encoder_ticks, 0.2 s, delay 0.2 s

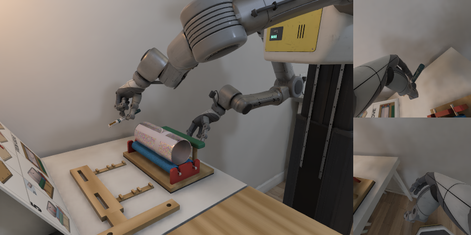R joints -37 11 -28 126 -26 -57 110, 329 -216 -8, 45 50 -74, 40 -85 -34, 59, tips 12 13 134, 25 88 135, 7 89 135, -11 44 71. L joints 73 11 -93 86 29 -56 49, 609 -193 112, 28 18 -94, -52 85 1, 1, tips 18 -39 122, 19 -63 124, 7 -48 70, -11 -46 62. Torso joints 818. Base. Camera 633 617 351, -25 -93 -28, -97 26 1
1625,2176,1725,3481,1749,1404,3296,59,12,13,134,25,88,135,7,89,135,-11,44,71,2875,2172,987,3031,2377,1416,2605,1,18,-39,122,19,-63,124,7,-48,70,-11,-46,62,818,0,0,2048

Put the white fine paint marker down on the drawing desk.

1625,2176,1725,3478,1749,1408,3297,59,13,13,134,25,88,135,7,88,135,-11,44,71,2857,2075,935,2861,2381,1506,2542,0,16,-44,121,20,-58,121,7,-47,70,-11,-46,62,819,0,0,2048
